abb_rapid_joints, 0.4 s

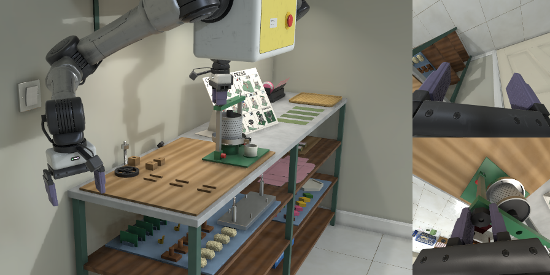R joints 30 85 -72 130 56 -63 6, 271 -397 251, 0 0 -100, 73 -68 1, 29. L joints 65 3 119 120 121 83 16, 168 516 228, -3 -9 -100, 53 84 -9, 94. Torso joints 632. Base. Camera -572 1347 668, 44 -85 -28, -89 -46 2
T_ROB_R: MoveAbsJ [29.9,84.8,-72.2,130.1,56.0,-62.6,5.9], vmax, fine, tool0;
T_ROB_R: g_MoveTo 28.8;
T_ROB_L: MoveAbsJ [65.2,2.8,119.4,120.4,121.0,83.3,15.5], vmax, fine, tool0;
T_ROB_L: g_MoveTo 94.0;
Set_torso [631.6];
Set_base [0.0,0.0,0.0];

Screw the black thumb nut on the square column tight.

T_ROB_R: MoveAbsJ [27.2,84.6,-69.2,129.9,56.3,-63.1,56.7], vmax, fine, tool0;
T_ROB_R: g_MoveTo 19.4;
Set_base [0.0,0.1,0.0];
